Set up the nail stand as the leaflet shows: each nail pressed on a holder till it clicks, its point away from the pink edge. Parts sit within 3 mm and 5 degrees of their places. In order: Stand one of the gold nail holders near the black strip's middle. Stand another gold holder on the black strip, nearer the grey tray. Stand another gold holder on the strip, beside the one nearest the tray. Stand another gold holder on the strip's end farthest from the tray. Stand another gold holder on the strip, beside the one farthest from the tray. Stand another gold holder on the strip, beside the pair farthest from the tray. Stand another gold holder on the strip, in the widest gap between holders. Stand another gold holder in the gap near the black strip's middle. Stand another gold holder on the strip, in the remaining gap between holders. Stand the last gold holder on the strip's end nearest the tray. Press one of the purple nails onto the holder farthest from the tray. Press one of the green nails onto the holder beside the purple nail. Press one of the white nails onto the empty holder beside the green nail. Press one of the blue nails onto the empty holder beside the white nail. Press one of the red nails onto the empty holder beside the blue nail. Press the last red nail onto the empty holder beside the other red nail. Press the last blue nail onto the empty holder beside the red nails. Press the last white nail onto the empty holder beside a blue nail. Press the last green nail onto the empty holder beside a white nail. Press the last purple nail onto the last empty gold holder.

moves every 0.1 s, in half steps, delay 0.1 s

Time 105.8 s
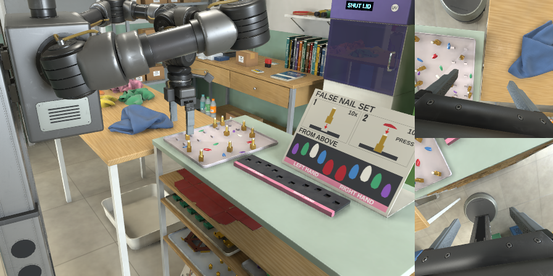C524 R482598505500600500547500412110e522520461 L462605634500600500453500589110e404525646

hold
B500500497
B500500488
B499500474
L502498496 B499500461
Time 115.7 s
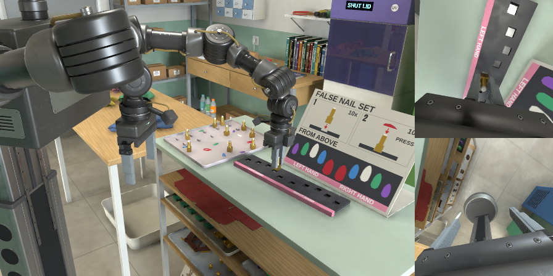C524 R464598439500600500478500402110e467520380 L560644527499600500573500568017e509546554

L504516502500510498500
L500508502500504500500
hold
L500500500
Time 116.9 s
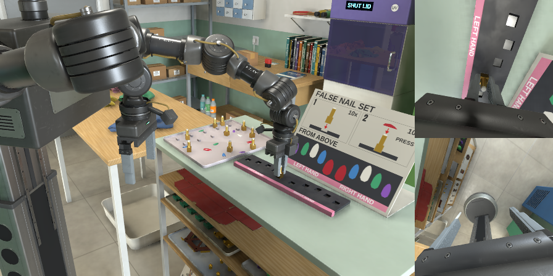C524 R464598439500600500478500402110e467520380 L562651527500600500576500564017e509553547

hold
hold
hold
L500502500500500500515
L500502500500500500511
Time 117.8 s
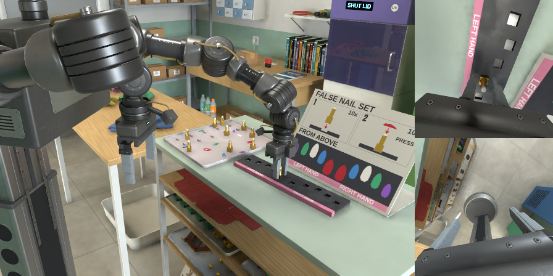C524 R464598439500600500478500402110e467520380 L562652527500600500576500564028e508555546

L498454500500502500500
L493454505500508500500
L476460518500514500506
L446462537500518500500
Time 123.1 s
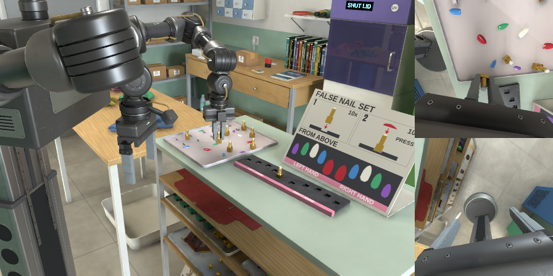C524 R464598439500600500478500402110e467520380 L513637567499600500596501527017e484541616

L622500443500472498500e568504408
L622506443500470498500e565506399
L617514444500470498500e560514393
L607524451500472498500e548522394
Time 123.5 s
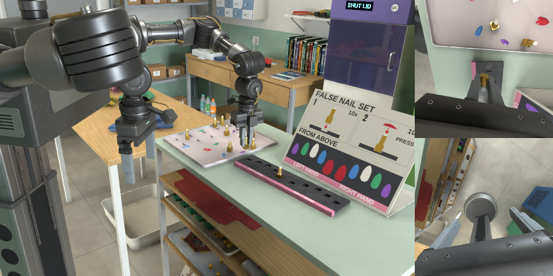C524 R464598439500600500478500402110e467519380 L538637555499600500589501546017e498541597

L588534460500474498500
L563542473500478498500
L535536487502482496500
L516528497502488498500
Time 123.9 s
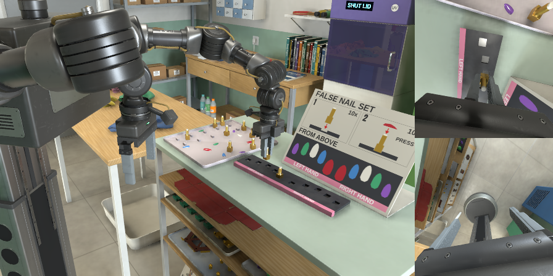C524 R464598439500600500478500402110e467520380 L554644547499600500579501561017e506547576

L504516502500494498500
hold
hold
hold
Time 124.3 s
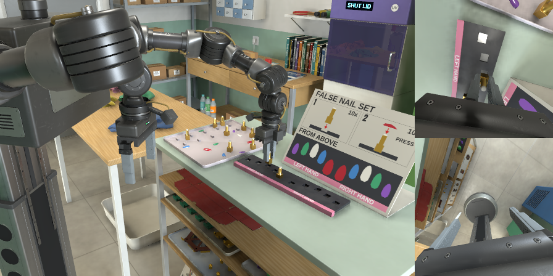C524 R464598439500600500478500402110e467520380 L555647547500600500577500564017e506551573

hold
L498506502
L498514502
L498520502
L498520500
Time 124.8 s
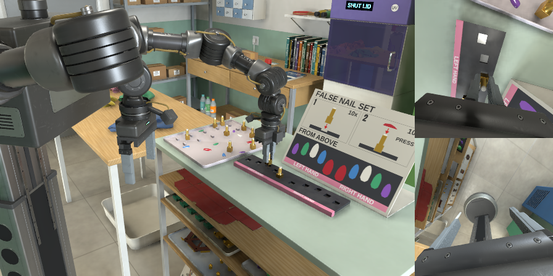C524 R464598439500600500478500402110e467520380 L555649547500600500577500564017e506551573

L500516500
L500512500
hold
L498502500
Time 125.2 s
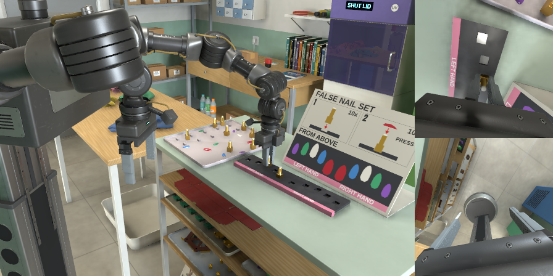C524 R464598439500600500478500402110e467520380 L555652547500600500577500564017e506554572

hold
hold
L498502500500500502514
L498502500500500502511
hold
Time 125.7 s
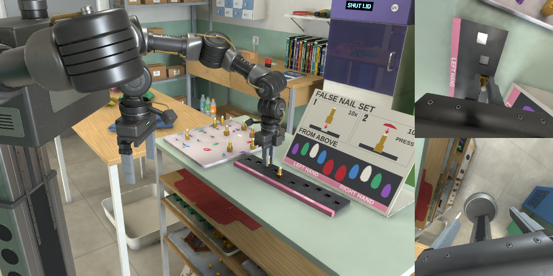C524 R464598439500600500478500402110e467520380 L555652547500600500577500564017e506554572

hold
L500490502
L495474506
L478458518500502498500
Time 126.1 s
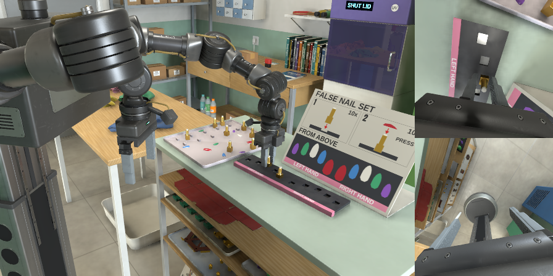C524 R464598439500600500478500402110e467520380 L554652547499600500577500564028e506554572

L452446540500506498500
L426448562500510500506
L409460578500514502500e447462620
L398478587500518502500e439474619
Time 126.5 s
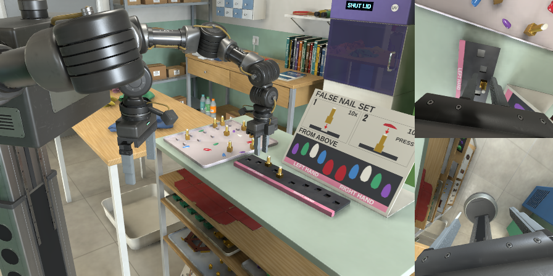C524 R464598439500600500478500402110e467520380 L546642554501600500579499561028e502547588

L396490587500518502500e426480614
L394498589500518502500
L392500589500518502500
L394500589500520502500
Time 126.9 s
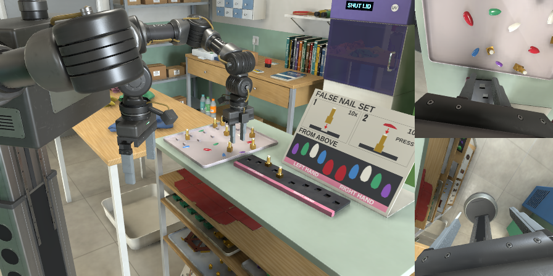C524 R464598439500600500478500402110e467520380 L526639572500600500586499551034e488543611

L392500589500520500500
L394500587500518500500
L394500585500518502500
L400502581500518502500
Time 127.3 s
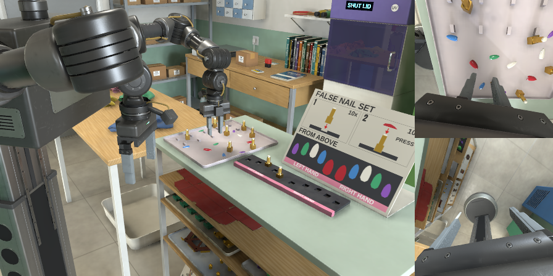C524 R464598439500600500478500402110e467520380 L504639591501600500592499539034e467543630

L403502578500518502500
L413504571500518500500
L428508560500516500500
L450510544500514500500
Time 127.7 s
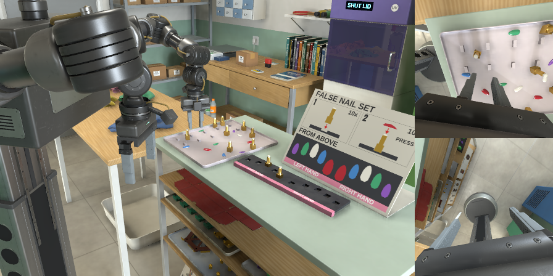C524 R464598439500600500478500402110e467520380 L485640607500600500596500527034e443544642

L470512525500510502500
L485510513500506500500
hold
hold
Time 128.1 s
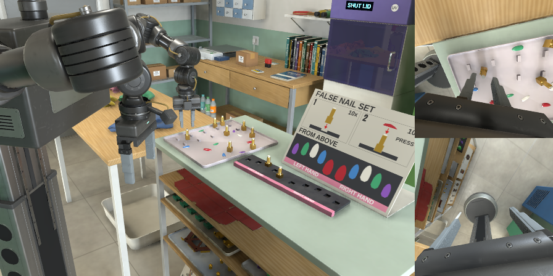C524 R464598439500600500478500402110e467520380 L478642613500600499598500519034e434544644

hold
L500518498
L500536496502498500500
L500546498
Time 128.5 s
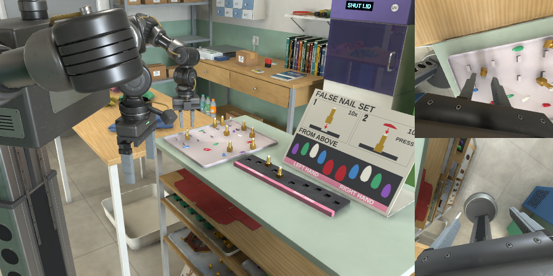C524 R464598439500600500478500402110e467520380 L477643613500600500598500519034e434544644

L502544500
L500534500
L498520500
L498508498498500500500
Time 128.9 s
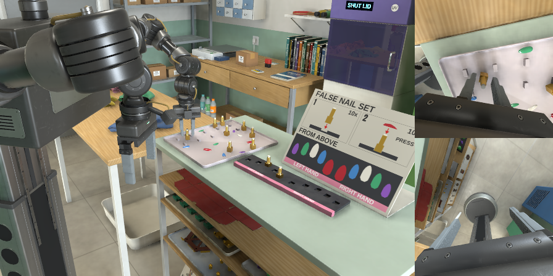C524 R464598439500600500478500402110e467520380 L478652613500600501598500520034e439546643

hold
L500500500
L500500500500500500475
hold
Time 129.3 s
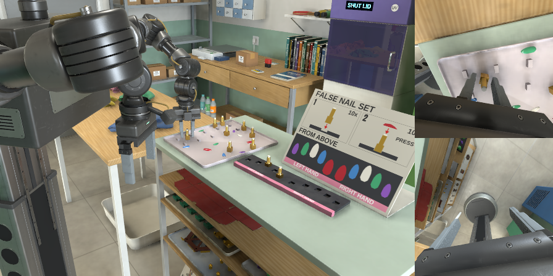C524 R464598439500600500478500402110e467520380 L477653613500600500598500520034e440546643

hold
L500500500
hold
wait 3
L500484498
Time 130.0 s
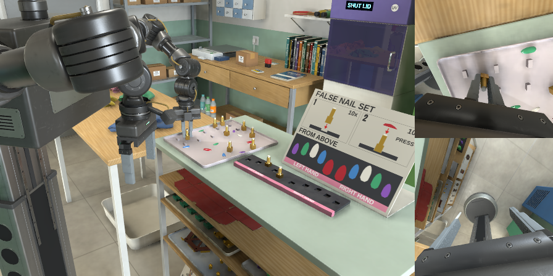C524 R464598439500600500478500402110e467520380 L477653613500600500598500520017e440546643

L504466496
L522442480500496500500
L546428460500492500500
L572436440502486500500
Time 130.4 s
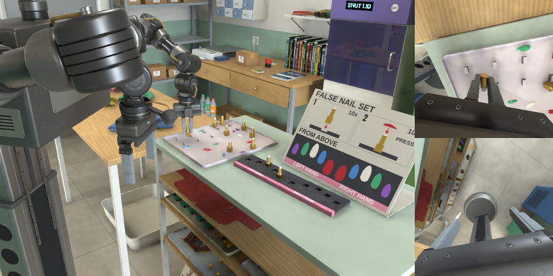C524 R464598439500600500478500402110e467520380 L479647611500600499598500521017e438545643

L591454424502484502500e610488464
L602476415500482502500e629486447
L602488415500482500500e624486439
L600496415500482500500e615492430
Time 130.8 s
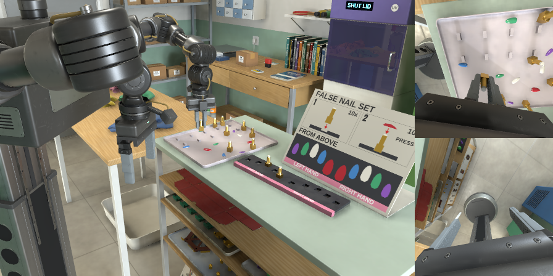C524 R464598439500600500478500402110e467519380 L495637597500600500595500531017e457543636

L600498417500482500500e607498423
L598500416500482498500e600496419
L600502413500482498500
L602504413500482498500
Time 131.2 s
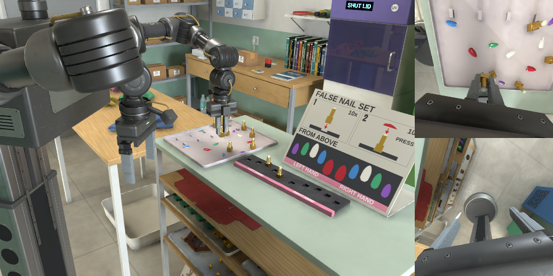C524 R464598439500600500478500402110e467520380 L516637580500600500590500543017e480542621

L600508415500482500500
L595514420500482500500
L587520427500482498500
L567530442500482498500
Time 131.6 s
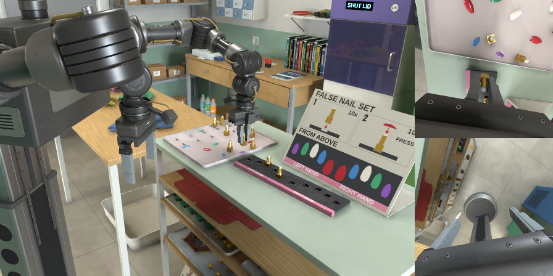C524 R464598439500600500478500402110e467520380 L536638563499600500584501554017e496544600

L548536460500486498500
L526534480500490498500
L513526493500492498500
L504512500
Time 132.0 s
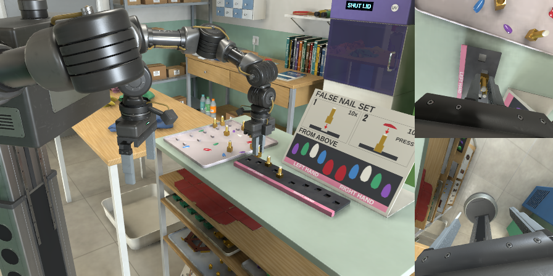C524 R464598439500600500478500402110e467520380 L546645553499600500578500563017e503549586

L500504500
L498500500
hold
hold
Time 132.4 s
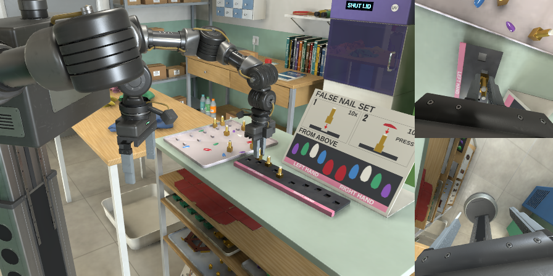C524 R464598439500600500478500402110e467520380 L547647553500600500577500564017e503551585

L500508502
L500516504
L498522502
L500520500
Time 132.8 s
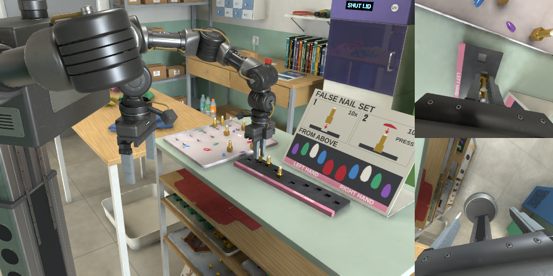C524 R464598439500600500478500402110e467520380 L547648554500600500577500564017e503552585

L500518500
L498514500
hold
L500502500
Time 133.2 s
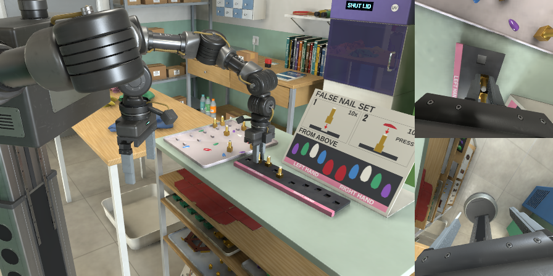C524 R464598439500600500478500402110e467520380 L547652554500600500577500564017e503554584

hold
hold
L500502500500500500515
L500502500500500500511
hold
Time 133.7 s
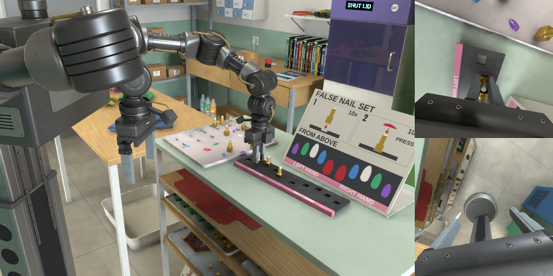C524 R464598439500600500478500402110e467520380 L547652554500600500577500564022e503554584

hold
L500496500e502490498
L498484500
L496466502
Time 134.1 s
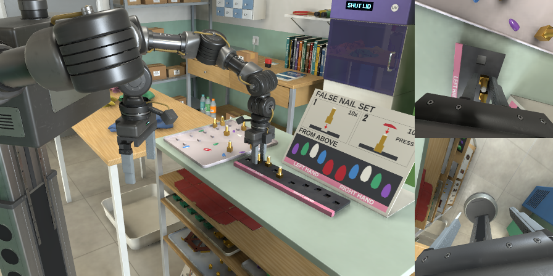C524 R464598439500600500478500402110e467520380 L547652554500600500577500564028e503554584

L483442515
L465424529500500500506
L437434551
L416454569
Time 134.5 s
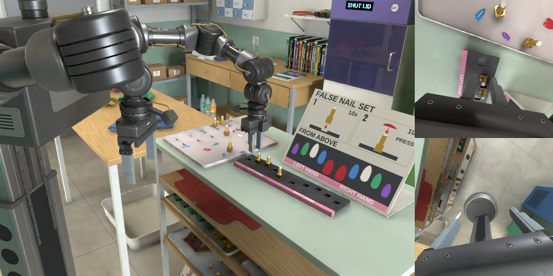C524 R464598439500600500478500402110e467520380 L542640557501600500577499564028e501547591

L401478577
L396490581e425488602
L401498574e426494588
L410500568e425498578
